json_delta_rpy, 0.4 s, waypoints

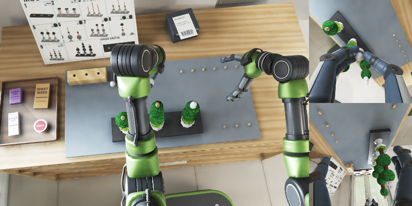R 595 -101 206, 0 50 -86, -100 1 0, 126, tips 0 -74 145, 12 73 146, -12 73 147. L 578 171 305, -1 2 -100, 72 -70 -2, 9, tips 0 13 144, 12 -11 146, -12 -15 146. Camera 230 193 1082, 33 -3 -94, -11 -99 -1

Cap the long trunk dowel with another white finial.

{"right": {"position": {"x": -0.3, "y": -0.1, "z": 0.2}, "thumb": {"thumb_x": 0.0, "thumb_y": 0.9, "thumb_z": 0.2}, "index": {"index_x": 0.0, "index_y": -0.1, "index_z": 0.1}, "middle": {"middle_x": 0.0, "middle_y": 0.4, "middle_z": -0.1}}, "left": {"position": {"x": -66.2, "y": -13.0, "z": 21.7}, "rotation": {"roll": 1.8, "pitch": 1.6, "yaw": 2.0}, "grip": 0.00, "thumb": {"thumb_x": 0.0, "thumb_y": -5.0, "thumb_z": -1.0}, "index": {"index_x": 0.0, "index_y": 4.2, "index_z": -1.4}, "middle": {"middle_x": 0.0, "middle_y": 7.0, "middle_z": -3.0}}}
